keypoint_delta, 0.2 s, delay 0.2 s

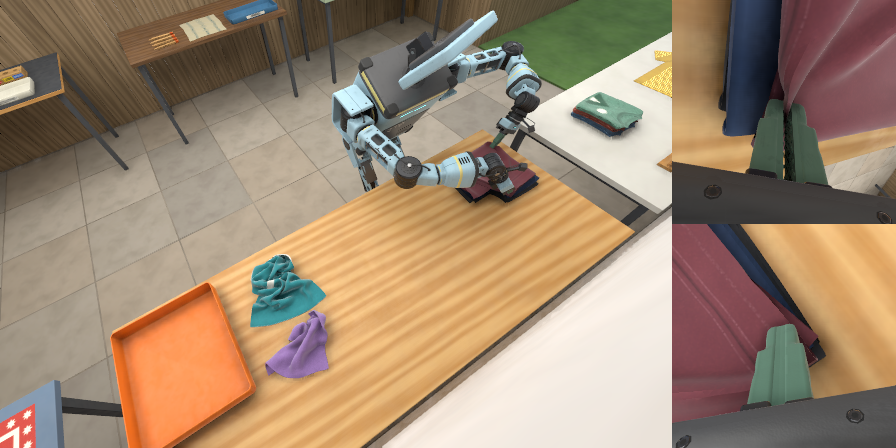R 634 1021 832, 60 79 7, 13 0 -99, 0. L 643 1013 1092, -45 85 -27, -71 -52 -47, 4. Base. Camera 1874, -7 82 56, 100 8 0

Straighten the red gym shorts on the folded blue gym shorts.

R500501500500501500500501500 L512501502504503502499498497 B500500500
